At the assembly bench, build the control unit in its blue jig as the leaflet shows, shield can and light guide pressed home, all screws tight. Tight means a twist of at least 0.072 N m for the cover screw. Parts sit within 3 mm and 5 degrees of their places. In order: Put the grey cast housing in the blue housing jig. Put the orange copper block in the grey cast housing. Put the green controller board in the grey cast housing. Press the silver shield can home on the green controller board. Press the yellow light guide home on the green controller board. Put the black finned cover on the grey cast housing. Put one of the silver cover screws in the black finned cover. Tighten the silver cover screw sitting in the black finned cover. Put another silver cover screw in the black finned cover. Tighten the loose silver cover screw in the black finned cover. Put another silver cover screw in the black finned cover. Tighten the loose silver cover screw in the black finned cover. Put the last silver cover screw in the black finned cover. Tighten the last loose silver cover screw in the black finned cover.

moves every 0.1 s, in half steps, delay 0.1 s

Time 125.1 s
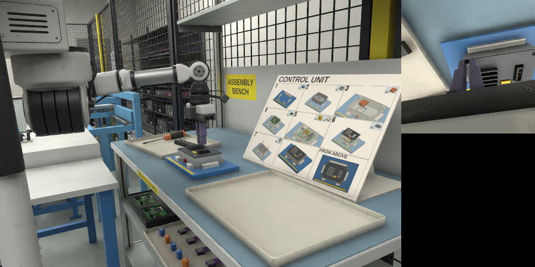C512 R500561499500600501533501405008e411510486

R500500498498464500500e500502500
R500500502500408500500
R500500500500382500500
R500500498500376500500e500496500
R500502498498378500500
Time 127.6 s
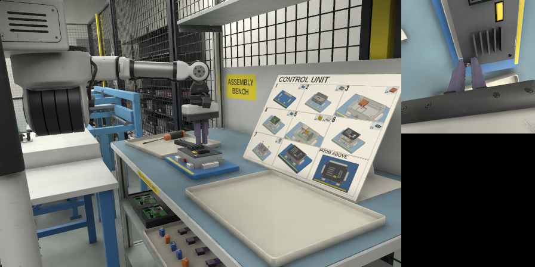C512 R500561498500600500423500436012e411494484

R500500500500384500488
R500500500500420500500
R500500500500462500500
R500500500500488500500
hold
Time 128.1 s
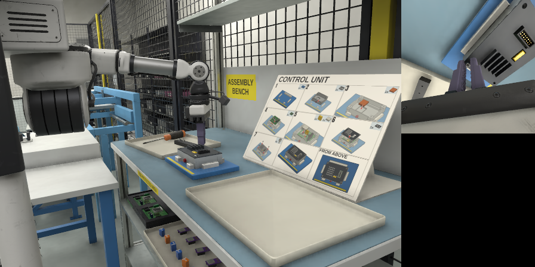C512 R500561499500600500484500401008e412490483

hold
hold
hold
R500500498500550502500e498516504
R500500498500600502500
R500500498498622500500
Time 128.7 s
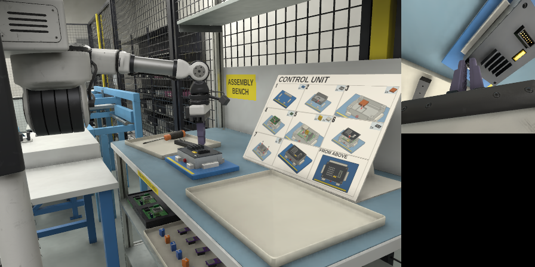C512 R500561499500600500462500407008e412493483

R500500500498624500500
R500500500500622500500
R500500500500622500500
R500500500500622498500
R500500500500622500500
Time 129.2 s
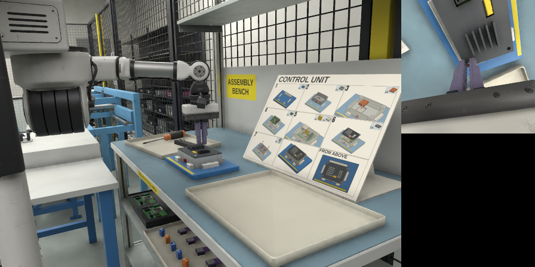C512 R500561498499600500400499494008e411498484

R500500500500622500500e496524504
R502500500500624500500
R502500500498624500500
R504500500498622500500
R504500498500622498500
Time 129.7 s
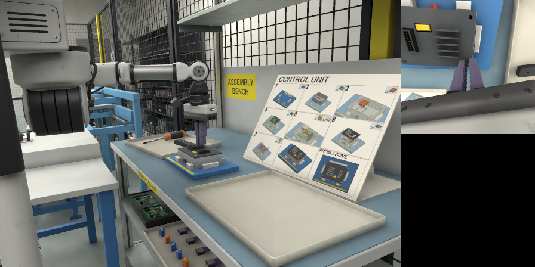C512 R500561499499600500452499588008e411503485

R504502498500622498500
R504502498498624500500
R504502496498624500500
R504502496498624500500
R505502494498622500500e500518502
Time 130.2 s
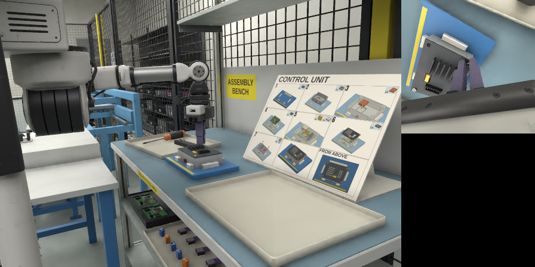C512 R500561499499600501558499582008e411506486

R505500494498622500500
R503500494498624500500
R503500494498624500500
R501500494498622500500
R501500494498622502500
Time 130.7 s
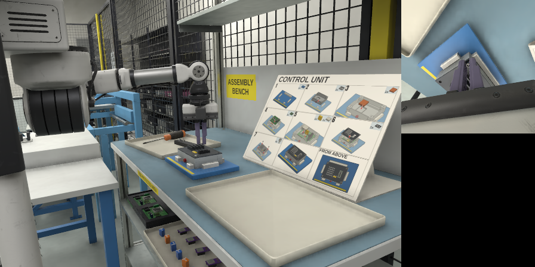C512 R500561499500600501599500483008e411509486

R501500494498624502500
R503502494498624502500e506518503
R501502494498616500514
R501502494498578500505
hold
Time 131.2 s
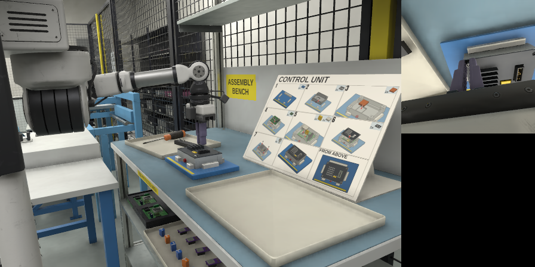C512 R500561499501600501532500405008e411512486

R500502496498464502500
R500500500500408500500
R500500500500382500500
R498500500500378500500
R500500500500378500500
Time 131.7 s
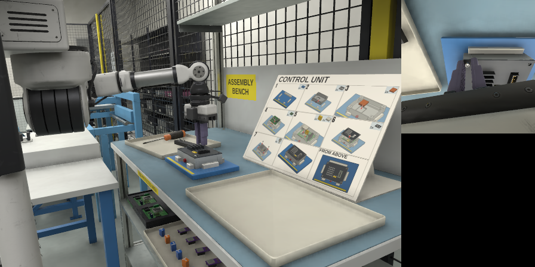C512 R500562498500600500579500439013e411510486

R500500500500376500500
R500500500500376500500
R500500500500378498500
R500498500500378498500e500500500
R500498500500378500500
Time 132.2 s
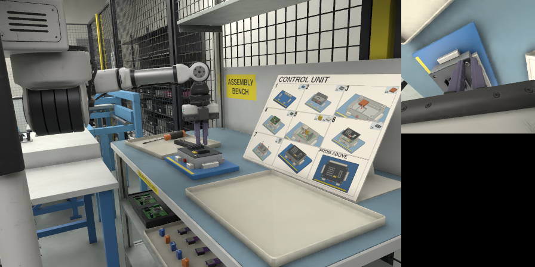C512 R500562498500600501589500545013e411508486

R500500500500378500500
R500500500500378500500
R500500500500376498500
R500500500500376500500
R498500500500378500500
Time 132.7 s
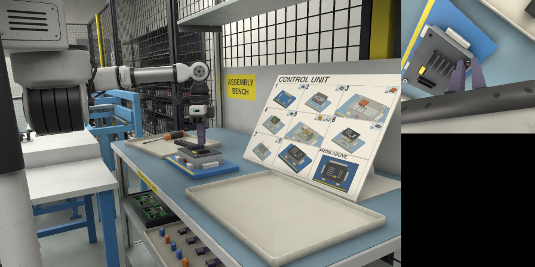C512 R500562498500600500497500600013e411505486

R500500500500378500500
R500500500500378500500
R500500500500378500500
R500500500500378500500
R500500498500378500500
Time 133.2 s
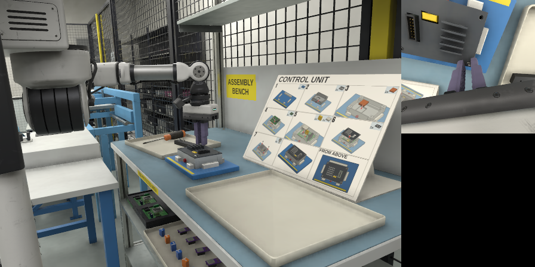C512 R500562498500600500409500541013e411500485

R500500500500378500500
R500500500502378500500e500484496
R500500500500376500500
R500498500500376500500
R500498502500378500500
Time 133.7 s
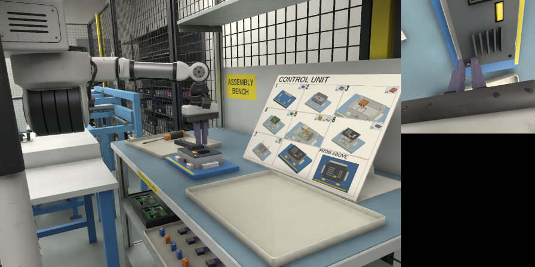C512 R500562498500600500424500435013e411495484

R500500500500386500488
R500500500500422500500
R500498498500462500500
R500500498500486500500
hold
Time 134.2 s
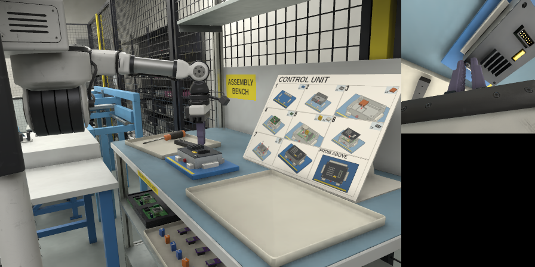C512 R500561499500600500484500401008e412491483

R500500498
hold
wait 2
R500500498500552500500e498516504
R500502496500602500500
R500502498498622500500
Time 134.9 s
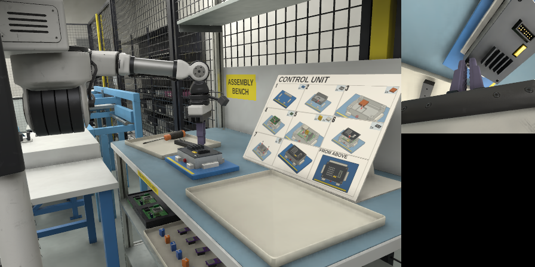C512 R500561499500600500452500412007e411493484

R500502498498624500500
R502502498500624500500
R502502498500624500500
R502502498500624500500e501530506
R502502498500624500500
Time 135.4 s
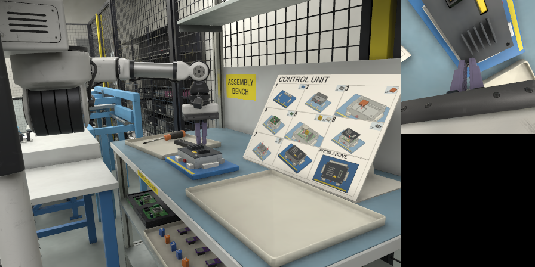C512 R500561498499600500400499505007e411499485

R502502498498624500500
R502502498498624500500
R502502498498624500500
R502502496498624500500
R502502496498624500500
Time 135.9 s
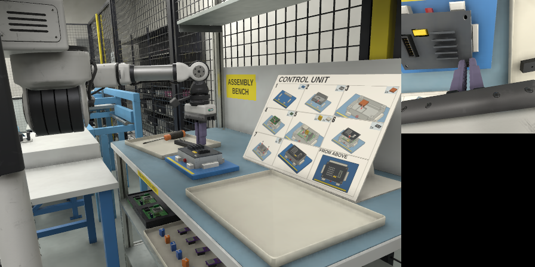C512 R500561499499600501461499592007e411503485

R502502496498624498500
R505502494498624498500
R505502494498624500500
R505502494498624500500
R503502494498624500500e502520502
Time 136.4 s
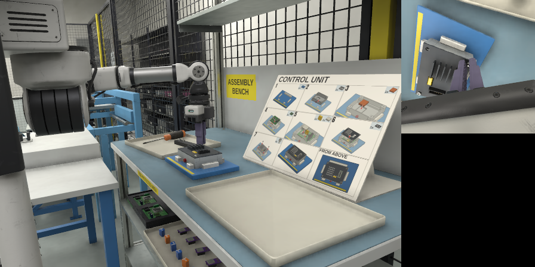C512 R500561499500600501566499575007e411506486

R503502494498626500500
R503502494498626500500
R503502492498624502500
R503502492498624502500
R503502494498624502500
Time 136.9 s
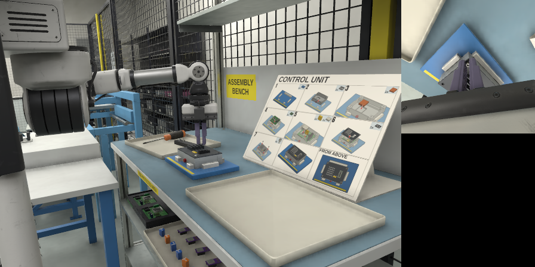C512 R500562499500600501596500473007e411509486

R501502494498624500500
R501502494498624500500
R501502494498616502514e502516500
R501502494498580502505
hold
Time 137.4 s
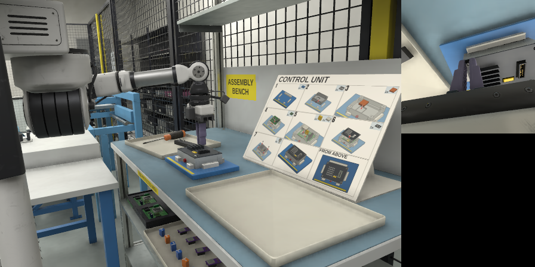C512 R500562499500600501529501404007e411512486

R502502496498466500500
R502502496498410500500
R500500500498382500500
R500500498500376500500
R500498498500376500500e500496502
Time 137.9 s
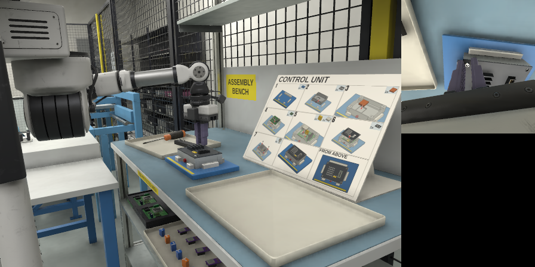C512 R500562498500600500586500449013e411510486

R500498498500378500500
R500500500500378498500
R500502500500378500500
R500500500500378500500
R500500500500378500500
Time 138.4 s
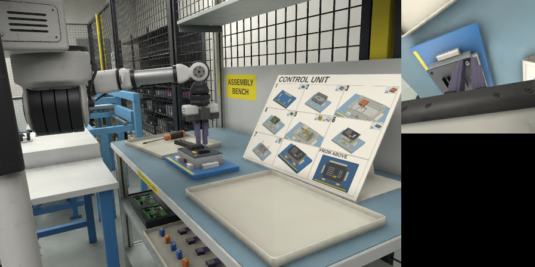C512 R500562498500600500584500555012e411508486

R500500500500376500500
R500500500500376500500e500496500
R500500500500378500500
R498500500500378500500
R498500500500378500500
